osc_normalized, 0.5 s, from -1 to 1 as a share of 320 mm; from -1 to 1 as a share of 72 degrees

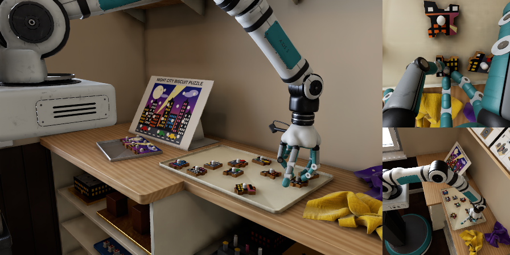R 677 -181 34, 0 0 -100, 59 -81 0, 20, tips 0 -18 146, 113 -37 129, 10 15 147, -11 15 146, -112 -36 130. Base. Camera -81 -649 371, 60 77 -23, 79 -62 0

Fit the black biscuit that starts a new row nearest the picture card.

[0.003, 0.000, -0.014, 0.000, 0.000, 0.000, 0.93, 0.000, 0.024, -0.001, 0.000, 0.000, 0.000, -0.013, -0.018, 0.000, 0.015, -0.021, 0.000, 0.000, 0.000, 0.000, 0.000, 0.000, 0.000]
